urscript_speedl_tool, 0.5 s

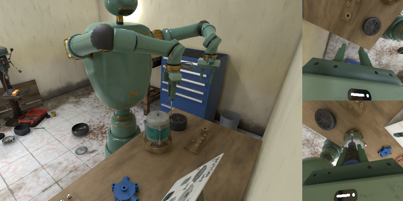R 102 371 760, 1 100 0, 20 -1 -98, 29. L 312 364 932, 0 100 0, -91 0 41, 40. Base. Camera 676, 1 47 88, 100 -1 0

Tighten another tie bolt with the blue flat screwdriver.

speedl(in_tool([0.000, -0.003, 0.000, 0.00, 0.00, 0.47]), a=5) # right
rq_move(211) # right
speedl(in_tool([0.000, 0.000, 0.000, 0.00, 0.00, 0.00]), a=5) # left
rq_move(163) # left
set_base([0.000, 0.000, 0.000])
